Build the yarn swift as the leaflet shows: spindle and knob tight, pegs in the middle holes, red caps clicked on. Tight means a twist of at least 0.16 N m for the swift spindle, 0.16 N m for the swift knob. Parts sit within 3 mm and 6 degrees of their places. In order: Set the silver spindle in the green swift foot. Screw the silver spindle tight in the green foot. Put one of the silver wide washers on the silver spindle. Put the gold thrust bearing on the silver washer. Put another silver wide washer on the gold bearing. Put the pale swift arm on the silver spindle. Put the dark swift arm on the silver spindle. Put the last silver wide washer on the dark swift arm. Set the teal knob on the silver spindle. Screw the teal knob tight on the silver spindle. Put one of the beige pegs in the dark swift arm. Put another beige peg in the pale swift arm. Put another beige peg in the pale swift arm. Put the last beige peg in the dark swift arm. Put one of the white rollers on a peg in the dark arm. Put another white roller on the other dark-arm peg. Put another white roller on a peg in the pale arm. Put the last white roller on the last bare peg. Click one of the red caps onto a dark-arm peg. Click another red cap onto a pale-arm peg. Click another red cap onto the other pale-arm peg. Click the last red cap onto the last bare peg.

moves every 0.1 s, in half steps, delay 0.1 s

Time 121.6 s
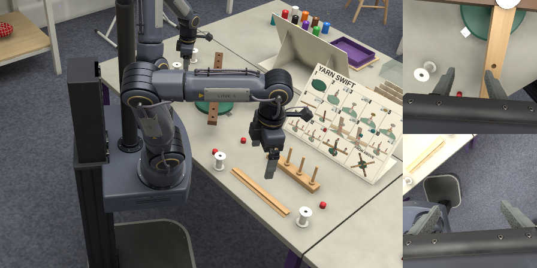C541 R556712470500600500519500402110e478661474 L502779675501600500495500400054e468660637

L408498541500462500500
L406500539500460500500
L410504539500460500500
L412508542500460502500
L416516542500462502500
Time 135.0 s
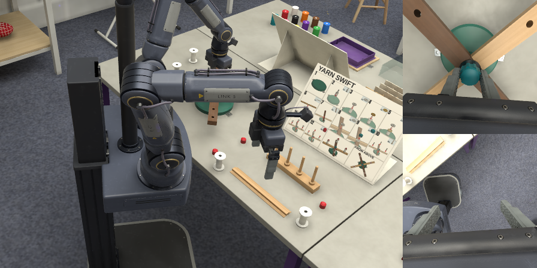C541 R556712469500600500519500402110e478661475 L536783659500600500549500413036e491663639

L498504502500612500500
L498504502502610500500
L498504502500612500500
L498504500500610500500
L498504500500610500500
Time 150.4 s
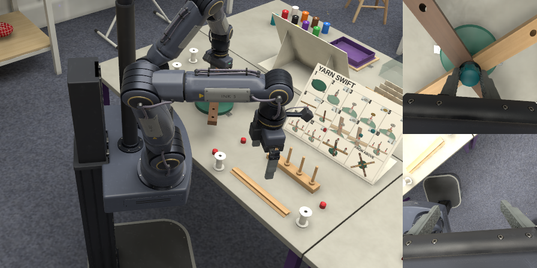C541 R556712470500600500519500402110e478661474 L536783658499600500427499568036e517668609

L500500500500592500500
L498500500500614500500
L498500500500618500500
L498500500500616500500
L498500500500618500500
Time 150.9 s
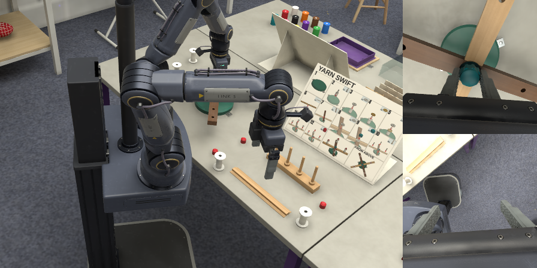C541 R556712470500600500519500402110e478661475 L536783659500600501499499600036e508664619

L498500500500616500500
L500500500500616500500
L500500500500616500500
L498500500500616500500
L498500500500616500500
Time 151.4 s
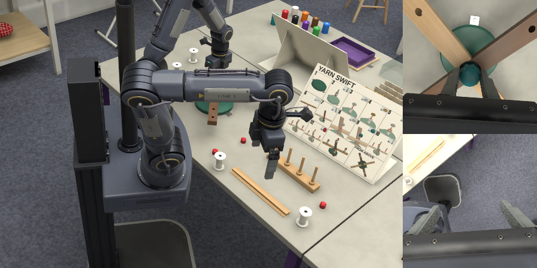C541 R556712470500600500519500402110e478661474 L536783659500600501585500552036e500662628

L498500500500614500500
L498500500500616500500
L498500500500618500500
L498500500500614500500
L498500500500614500500
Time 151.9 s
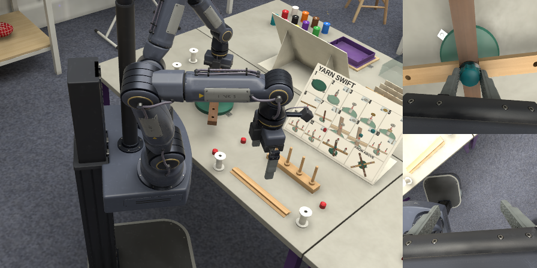C541 R556712470500600500519500402110e478661474 L536783659501600500589500454036e494663635

L496500500500614500500
L496500500500618500500
L498500500502614500500
L498500500502614500500
L498500502500616500500
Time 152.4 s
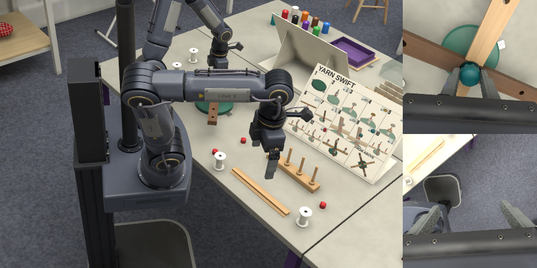C541 R556712470500600500519500402110e478661474 L536784659501600500517500402036e491664639

L496502502500614500500
L496502502502616500500
L498502502502616500500
L498502502500616500500
L498502502500616500500
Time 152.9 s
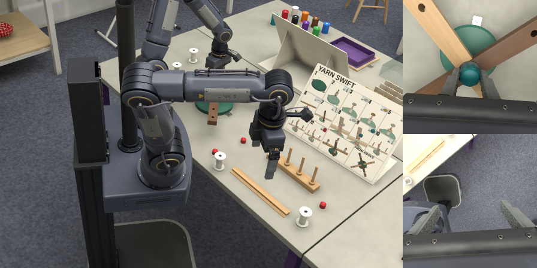C541 R556712469500600500519500402110e478661474 L536784659500600500425500434036e489665643

L498502502500616500500
L498502502500614500500
L498502502500616498500
L498502502500618498500
L500502502500618500500
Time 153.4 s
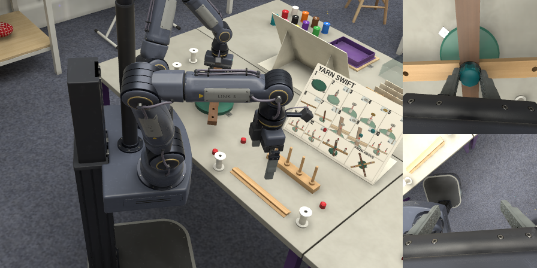C541 R556712469500600500519500402110e478661474 L536784659500600500404500529036e486666646

L500502502500608500514
L500502502500570500511
L500502502500528498500
hold
L498500500500500500500
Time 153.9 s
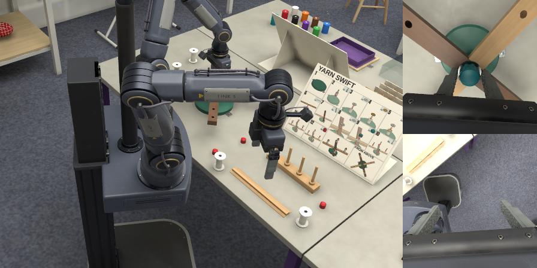C541 R556712470500600500519500402110e478661474 L536784659500600500449500586050e485667648

hold
hold
hold
hold
L498498500500454500500
L498498500500408500500
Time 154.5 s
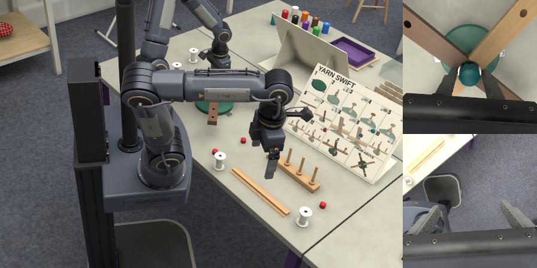C541 R556712470500600500519500402110e478661475 L536784659499600500447500585047e485667648

L500498498500384498500
L500498498500384500500
L498498500500386500500
L498498500500386500500
L496498500500384500500
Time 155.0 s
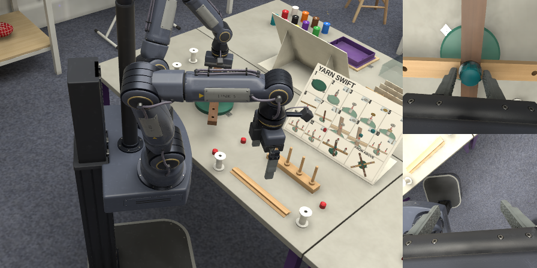C541 R556712470500600500519500402110e478661474 L536784659500600500400500490047e487666645

L498498498500386500500
L498498500500382500500
L500500500500384500500
L498500500500386500500
L498500500500386500500
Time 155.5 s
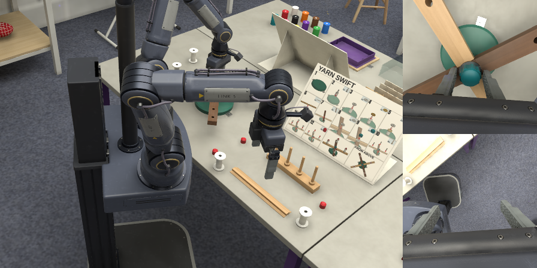C541 R556712470500600500519500402110e478661474 L536784659500600500456500410047e489665642

L496500500500384500500e516494479
L498498500500386500500
L498498498500386500500
L498498500500384500500
L498500500500384500500
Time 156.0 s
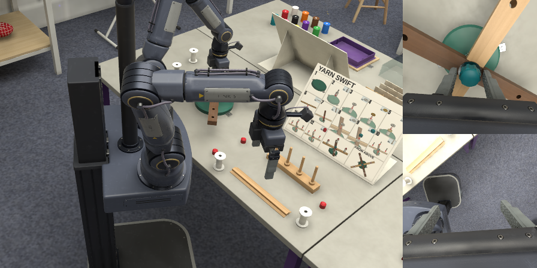C541 R556712470500600500519500402110e478661474 L536784659500600500554500416047e493663637

L498500500500384500500
L498500500500384500500
L498498500500384500500
L498498500500386500500
L498500500500384500500
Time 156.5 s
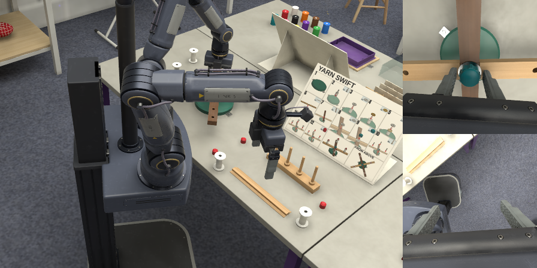C541 R556712470500600500519500402110e478661474 L536784659500600500600500503047e498663632

L498500500500384498500
L498500500500384500500
L496500500500384500500
L498500500500384500500
L498498500502386500500
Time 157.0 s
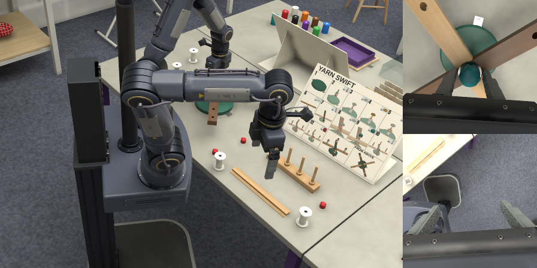C541 R556712470500600500519500402110e478661474 L536784659500600500558500582047e503663626

L498498500502386500500
L498500500500384500500
L498500500500386500500
L500500500500384500500
L500498500500394498500
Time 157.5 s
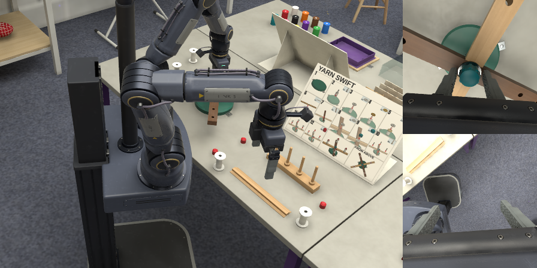C541 R556712470500600500519500402110e478661474 L536784659499600500461500592047e512665615

L498498500500430498500
L496498500500472500500
hold
L498500502500500500460
L498500502500502500460
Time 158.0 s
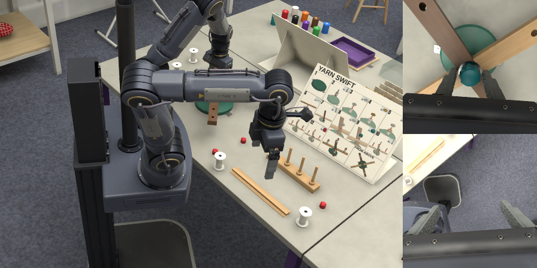C541 R556712470500600500519500402110e478661474 L536784659500600500426500568047e517668609

L498500500500502500460
L498498500500502500460
hold
L498498500500500500500
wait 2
L498500500500546500500
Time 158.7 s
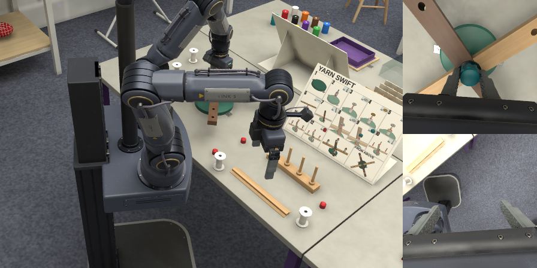C541 R556712470500600500519500402110e478661474 L536784659500600500427500568035e517668609

L496500498500590500500
L496500500500614500500
L496500500500614500500
L496500500500618500500
L496498500500618500500
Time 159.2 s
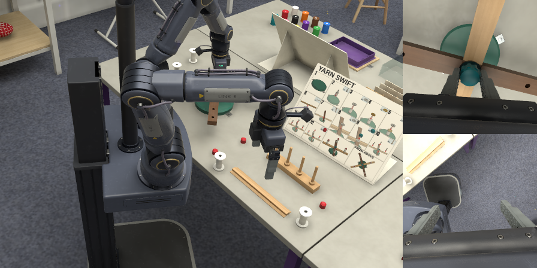C541 R556712469500600500519500402110e478661474 L536784659500600501511500599035e508664619

L496498500500614500500
L496498502500616500500
L496498502500616500500
L496498502500616500500
L496498502500614500500
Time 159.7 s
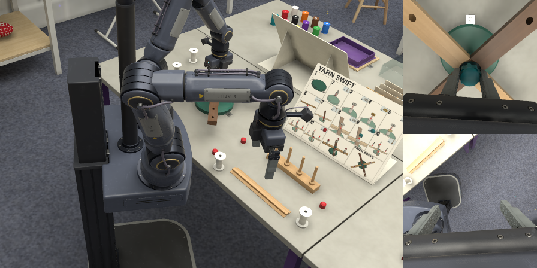C541 R556712469500600500519500402110e478661474 L536784659500600500591500542035e500663629

L496498502500614500500
L496498502500614500500
L498498502500614500500
L498498500502616500500
L498498500502614500500
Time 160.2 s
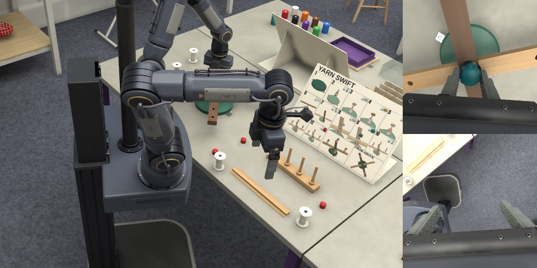C541 R556712470500600500519500402110e478661474 L536784659500600500584500445035e495663635

L498498502500616500500
L500498502500614500500
L500498502500616500500
L500498500500618500500
L500498500500618500500
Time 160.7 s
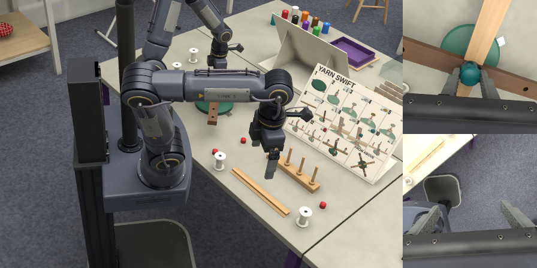C541 R556712470500600500519500402110e478661475 L536784659500600500496500400035e491664640

L500498500500614500500
L498498500500616500500
L498498500500618500500
L498498502500616500500
L498498502500616500500
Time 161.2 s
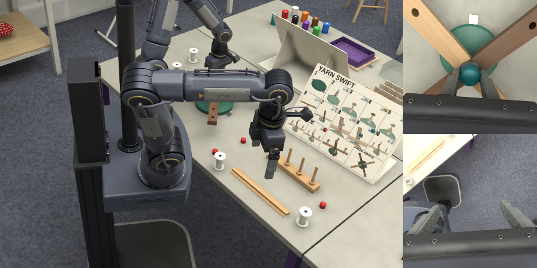C541 R556712470500600500519500402110e478661475 L536784659500600500418500442035e489665643

L498498502500616500500
L498498502500616500500
L498498502500620500500
L498498500500620500500
L496498498500622500500
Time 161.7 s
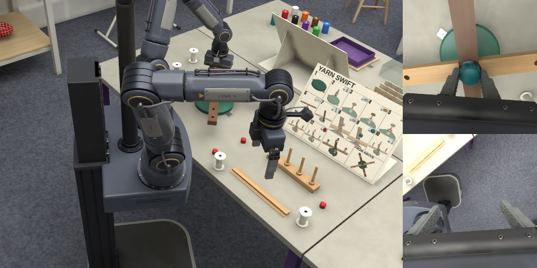C541 R556712470500600500519500402110e478661474 L536784659500600500412500548036e486667647

L496500498500612500500
L494500497500574500500
hold
hold
hold
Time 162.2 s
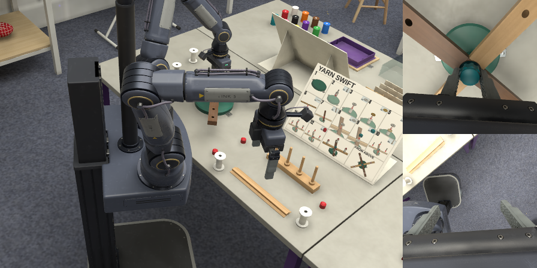C541 R556712470500600500519500402110e478661474 L536784659500600500447500585035e485667648

L494500499500504502519
hold
hold
hold
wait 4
L498474498
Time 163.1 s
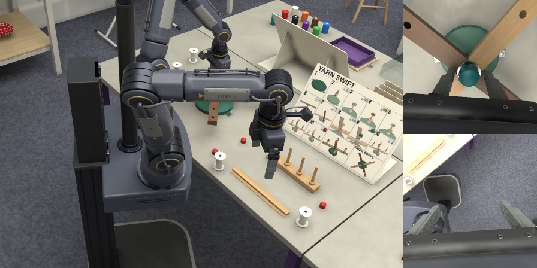C541 R556712470500600500519500402110e478661474 L536784659499600500449500586054e485667648

L503452492500498500474
L521450468500486498500
L542470442500474500500
L556488423500466500500
L560498415500464500500
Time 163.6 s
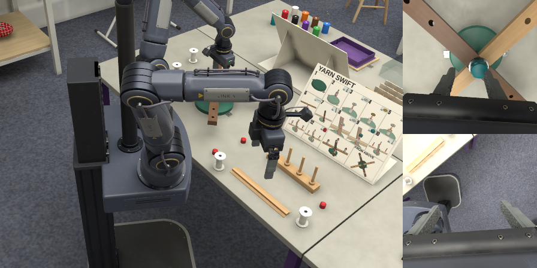C541 R556712470500600500519500402110e478661474 L542776651499600500438500579037e485665645

L561500410500464500500
L565500406500464500500
L568500404500464498500
L568500402498462498500
L568498402498462500500
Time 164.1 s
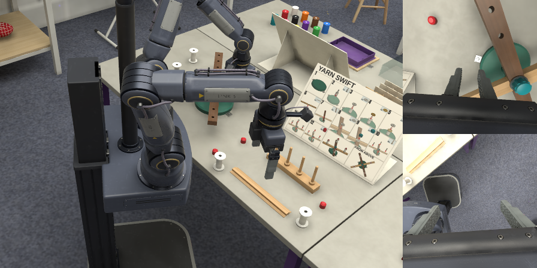C541 R556712470500600500519500402110e478661475 L559776627500600501417499555028e502668641

L565498406500464500500
L561498408500464500500
L561498408500464498500
L561496408500462498500
L563496408500464498500
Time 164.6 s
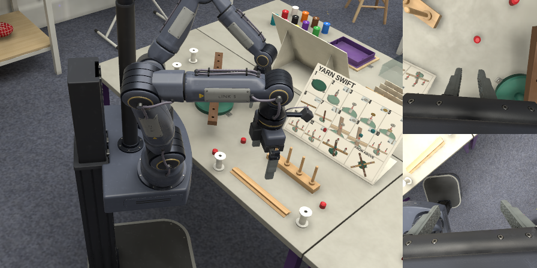C541 R556712470500600500519500402110e478661474 L574776605499600500404499529028e516672631

L563498406498464500500e557526429
L566502404498464500500
L566502404500462498500
L563502406500462498500
L563502412500464498500
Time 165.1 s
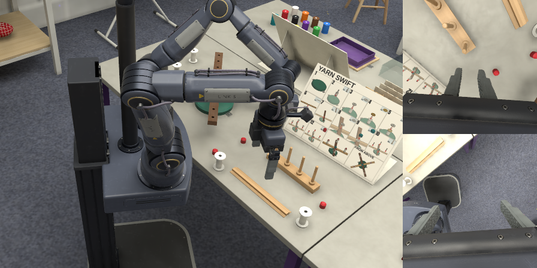C541 R556712469500600500519500402110e478662474 L591776581499600500400499496028e531679613

L558508421500468500500
L541520446498478500500
L518530476498488498500
L504520498
L498508502
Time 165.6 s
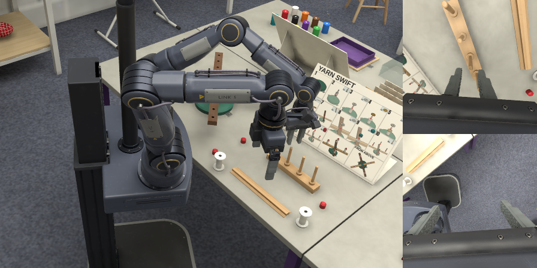C541 R556712469500600500519500402110e478662474 L604781564500600500404500472028e540691599

hold
hold
L496516502
L494538501
L494556501
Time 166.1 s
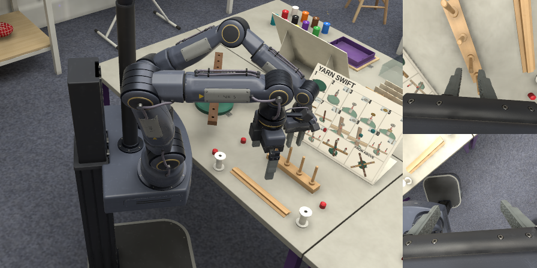C541 R556712469500600500519500402110e478662474 L603783564500600500404500473028e541691599

L494560501
L496558502
L496556502
L496544504
L496530504
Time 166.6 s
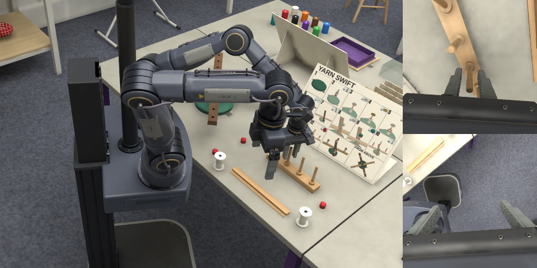C541 R556712469500600500519500402110e478662474 L603799564500600500404500473028e545698597

L498512502
L498504502
hold
L498498502500500500472
hold
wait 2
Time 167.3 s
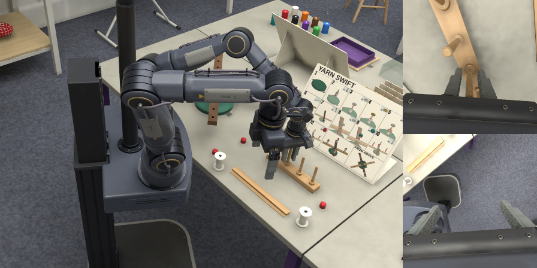C541 R556712469500600500519500402110e478662474 L603801564500600500404500473028e546699597

hold
hold
hold
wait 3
L496482504
L496466504
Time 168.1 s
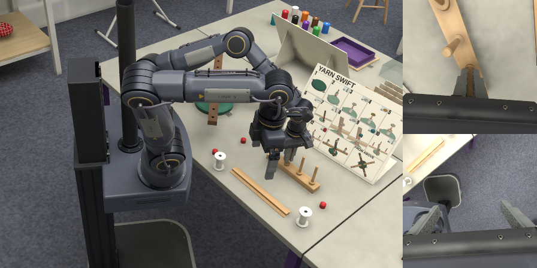C541 R556712469500600500519500402110e478662474 L603801564500600500404500473009e545699597

L496450502500498500500
L496438504500494500500
L493414507500488500500
L492394515500486500500
L485390533500484500500
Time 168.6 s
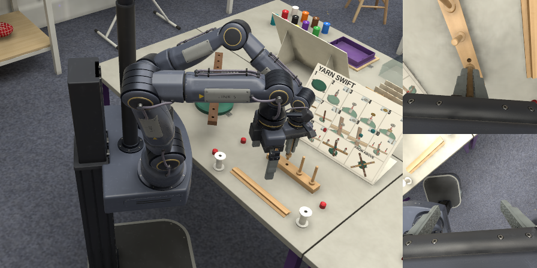C541 R556712469500600500519500402110e478662474 L602785565500600500406500467009e539689600

L475408552500482502500
L464438577500482502500
L456466598500482500500
L449490610500482500500
L447498611500482500500
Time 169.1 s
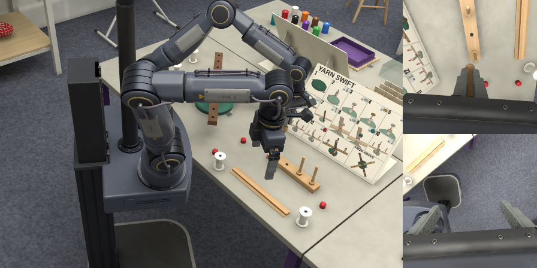C541 R556712469500600500519500402110e478662474 L594768583501600499412500453009e527676613

L447500611500482502500
L447500609500482500500
L451502608502482500500
L451502606502482500500
L452500602500482502500
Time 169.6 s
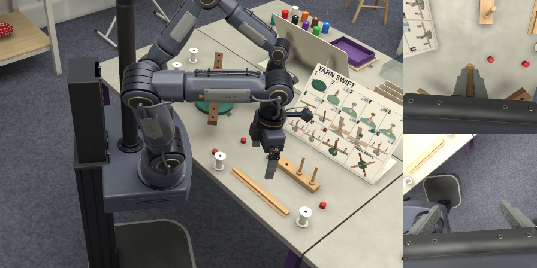C541 R556712469500600500519500402110e478662474 L582768610501600500420500439009e514669626

L448498605500482500500
L445496607500482500500
L445496609500482500500
L447498607500482500500
L448500603500482500500
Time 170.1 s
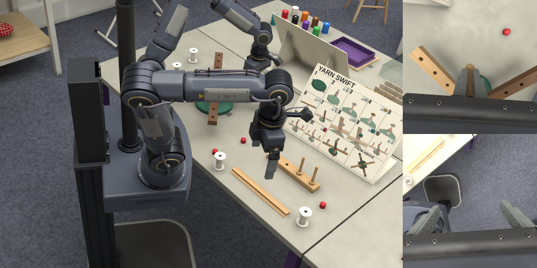C541 R556712470500600500519500402110e478662474 L569768638500600499431500427009e502666636

L450500602502482500500
L450500606502482500500
L451500608500482500500
L451500608500482500500
L449500608500482500500
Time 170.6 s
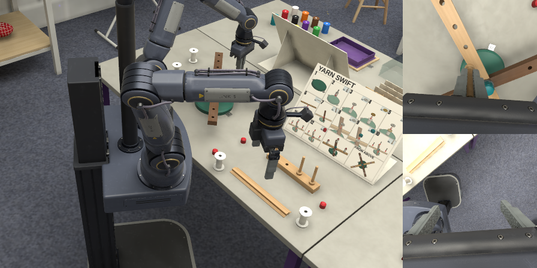C541 R556712470500600500519500402110e478661474 L556768665501600499444500417009e495666642

L450502604502482500500
L452504602502482500500
L456504604502482500500
L460504599500484500500
L465506589500486500500
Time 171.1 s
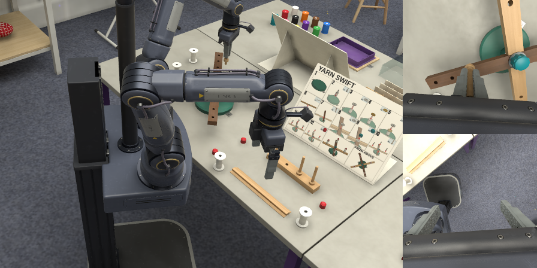C541 R556712470500600500519500402110e478661474 L545769692500600500458500409009e494670649

L474516560500490500500
L484526525
L491520505
hold
hold
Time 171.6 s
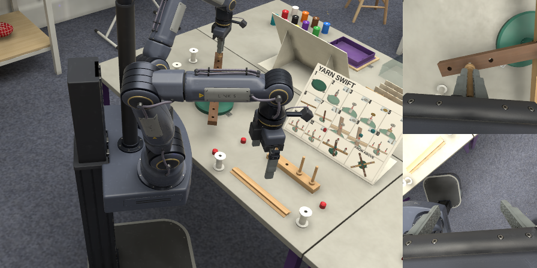C541 R556712470500600500519500402110e478661474 L540774702500600500463500407009e496673653

hold
hold
L498498498
hold
L498498498
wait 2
L496500500
L494502499
L494508499
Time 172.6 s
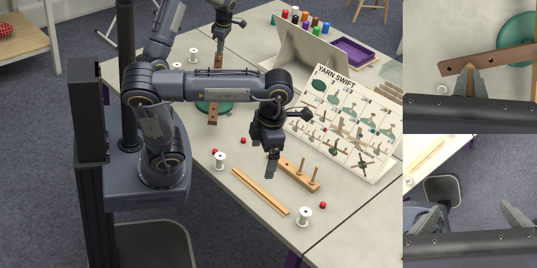C541 R556712470500600500519500402110e478661474 L540774702500600500463500407009e496673653

L496514498
L498518498
L498520498
L496522498
L496522498
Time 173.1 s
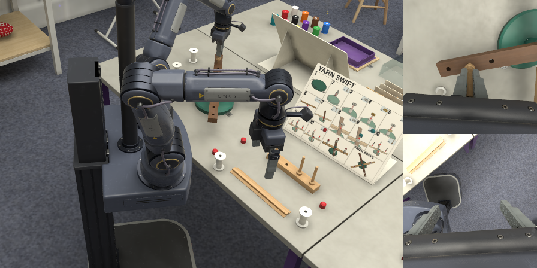C541 R556712470500600500519500402110e478661474 L540778702501600500463500407009e497675654

hold
hold
hold
L498498498500500500519
hold
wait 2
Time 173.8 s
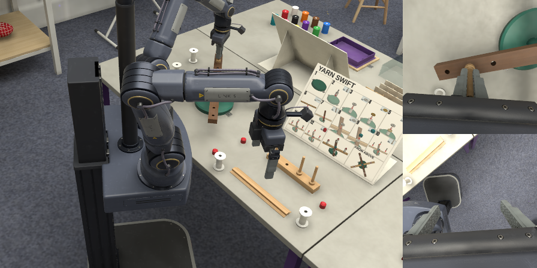C541 R556712470500600500519500402110e478661475 L539781702500600500463500407016e498675655

hold
hold
hold
hold
L496476502
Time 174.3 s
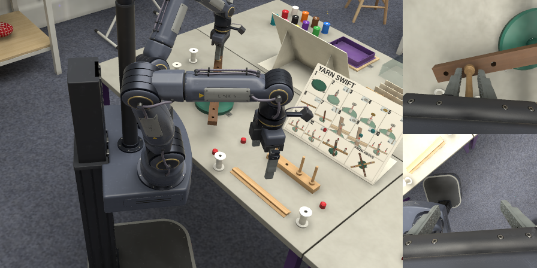C541 R556712470500600500519500402110e478661474 L539781702500600500463500407028e498675655

L496448502
L496416502
L499406494
L516424459
L534458419
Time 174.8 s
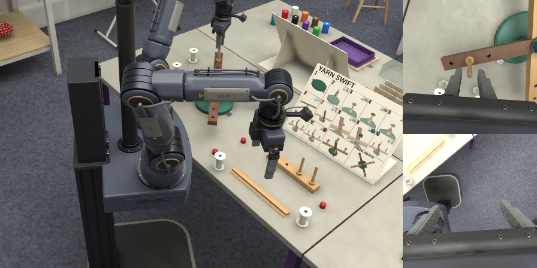C541 R556712470500600500519500402110e478662474 L539764702500600500463500407028e493671651

L546488396
L548500396
L552508401
L554510403
L552512401
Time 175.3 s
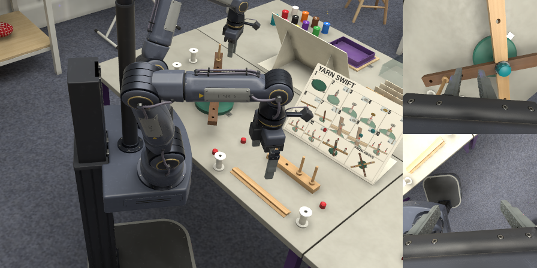C541 R556712470500600500519500402110e478661474 L553763674500600500463500407028e493666642

L548510396
L547508392
L543508394e533498471
L545508392
L549506392
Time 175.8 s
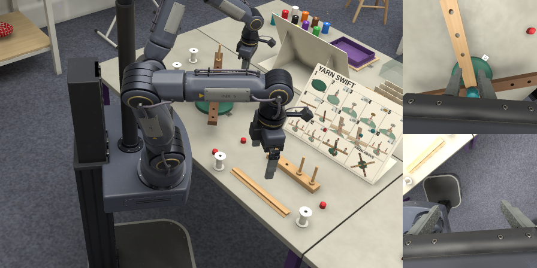C541 R556712470500600500519500402110e478661474 L566766647500600500463500407028e500665636

L550506394
L548510402
L548512398
L548512396
L548512398
